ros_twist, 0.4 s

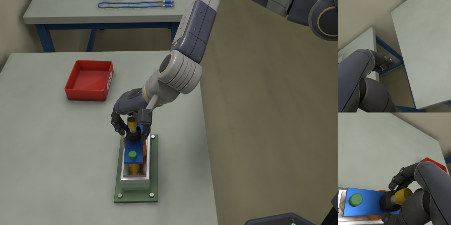R 534 -188 147, 0 0 -100, 83 -55 0, 40, tips 14 19 124, 24 73 125, 6 73 125, -10 41 59, -22 40 54. L 413 302 276, 0 0 -100, -100 0 0, 96, tips 15 12 123, 21 -106 124, 4 -106 125, -13 -107 122, -28 -104 102. Base. Camera 540 358 760, -12 -69 -71, -98 18 -1

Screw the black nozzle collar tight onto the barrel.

right_twist: {linear: {x: -0.002, y: 0.000, z: 0.000}, angular: {x: -0.01, y: 0.00, z: 1.78}}
right_gripper: {position: 0.039}
right_thumb: {thumb_x: 0.000, thumb_y: 0.000, thumb_z: 0.000}
right_index: {index_x: -0.002, index_y: 0.002, index_z: 0.000}
right_middle: {middle_x: 0.000, middle_y: 0.000, middle_z: 0.000}
right_ring: {ring_x: 0.000, ring_y: 0.001, ring_z: 0.010}
right_little: {little_x: 0.002, little_y: 0.000, little_z: 0.003}
left_twist: {linear: {x: 0.000, y: -0.001, z: 0.000}, angular: {x: 0.00, y: 0.00, z: 0.00}}
left_gripper: {position: 0.096}
left_thumb: {thumb_x: 0.000, thumb_y: 0.000, thumb_z: 0.000}
left_index: {index_x: 0.000, index_y: 0.000, index_z: 0.000}
left_middle: {middle_x: 0.000, middle_y: 0.000, middle_z: 0.000}
left_ring: {ring_x: 0.000, ring_y: 0.000, ring_z: 0.000}
left_little: {little_x: 0.000, little_y: 0.000, little_z: 0.000}
cmd_vel: {linear: {x: 0.000, y: 0.000}, angular: {z: 0.000}}
